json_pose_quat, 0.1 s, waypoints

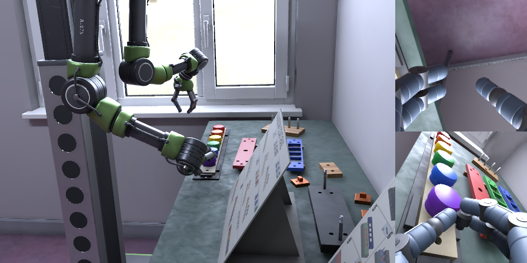R 309 -2 69, 29 94 -20, 75 -9 65, 7, tips 0 -13 145, 12 7 145, -12 15 147. L 157 474 117, 0 0 -100, -97 26 0, 30, tips 0 24 145, 12 -23 147, -12 -23 146. Base. Camera 483 -1282 557, -15 94 -29, 99 14 -5
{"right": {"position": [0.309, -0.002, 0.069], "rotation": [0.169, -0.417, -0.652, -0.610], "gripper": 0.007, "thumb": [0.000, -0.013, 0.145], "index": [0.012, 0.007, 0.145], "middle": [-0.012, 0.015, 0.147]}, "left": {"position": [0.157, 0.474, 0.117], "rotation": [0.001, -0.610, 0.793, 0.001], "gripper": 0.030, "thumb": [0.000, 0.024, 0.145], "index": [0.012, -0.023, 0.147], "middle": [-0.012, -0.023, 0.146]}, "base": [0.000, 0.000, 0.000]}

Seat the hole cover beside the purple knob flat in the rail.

{"right": {"position": [0.308, -0.002, 0.068], "rotation": [0.184, -0.572, -0.491, -0.631], "gripper": 0.001, "thumb": [0.000, -0.008, 0.142], "middle": [-0.012, 0.004, 0.143]}, "left": {"rotation": [0.000, -0.610, 0.793, 0.005], "index": [0.012, -0.023, 0.146]}}
